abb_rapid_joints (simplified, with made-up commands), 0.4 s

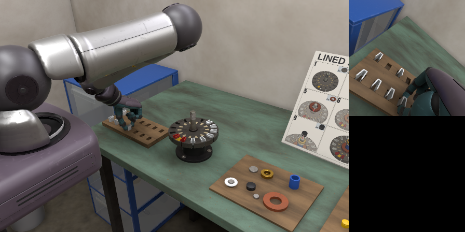R joints 12 87 59 110 43 -72 -63, 467 238 34, 0 0 -100, 100 -2 0, 7, tips 15 31 125, 16 61 126, 7 44 75, -10 40 66, -22 39 60. Torso joints 824. Base. Camera -128 -538 592, 64 60 -48, 66 -75 -6
MoveAbsJ [12.0,86.6,58.6,110.4,43.1,-72.1,-62.8], v10, fine, tool0;
g_MoveTo 6.6;
Set_thumb [15.1,30.7,124.7];
Set_index [15.6,61.0,126.2];
Set_middle [6.6,43.7,74.5];
Set_ring [-9.7,40.3,65.8];
Set_little [-21.7,39.1,59.8];
Set_torso [823.7];
Set_base [0.0,0.0,0.0];

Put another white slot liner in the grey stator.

MoveAbsJ [13.7,83.5,63.2,111.8,49.4,-75.9,-63.2], v80, fine, tool0;
g_MoveTo 0.0;
Set_thumb [16.1,46.0,120.0];
Set_index [17.8,45.4,120.3];
Set_middle [6.6,43.7,71.5];
Set_ring [-9.7,40.3,62.8];
Set_little [-20.7,39.1,56.8];
Set_torso [827.3];
